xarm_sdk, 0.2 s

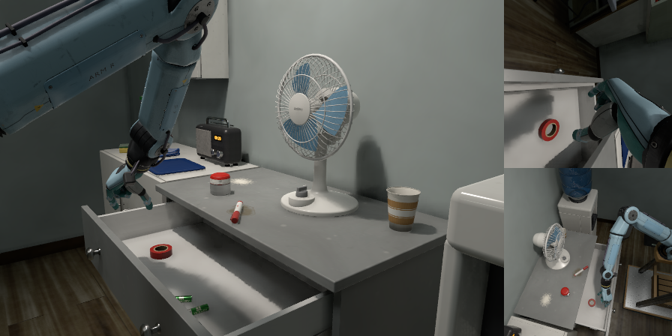R 642 376 166, 36 31 -88, -70 71 -4, 53, tips 15 0 124, 15 93 126, 6 44 74, -10 40 66, -21 39 59. Camera 340 -593 477, 57 80 -22, 81 -58 -1
arm.set_servo_cartesian([642.2, 376.0, 166.2, -177.5, 28.1, -134.2])
arm.set_gripper_position(470)
arm.move_thumb(14.8, 0.3, 124.3)
arm.move_index(15.1, 93.1, 125.5)
arm.move_middle(6.2, 43.6, 74.1)
arm.move_ring(-9.9, 40.4, 65.8)
arm.move_little(-21.5, 39.0, 59.4)

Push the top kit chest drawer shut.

arm.set_servo_cartesian([570.6, 366.4, 180.9, -174.8, 32.3, -128.8])
arm.set_gripper_position(468)
arm.move_thumb(14.8, 0.0, 124.3)
arm.move_index(15.2, 92.8, 125.5)
arm.move_middle(6.2, 43.3, 73.6)
arm.move_little(-20.6, 39.1, 58.7)
